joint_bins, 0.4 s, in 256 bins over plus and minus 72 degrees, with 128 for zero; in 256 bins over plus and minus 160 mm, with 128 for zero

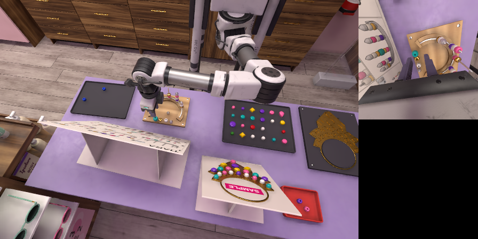R joints -22 103 83 113 75 91 -2, 596 -262 74, -1 0 -100, -100 0 1, 31. Torso joints 596. Base. Camera 975 -77 714, -48 -10 -87, -19 98 -1

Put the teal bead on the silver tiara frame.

128 126 131 128 131 126 129 71 128 128 128 128
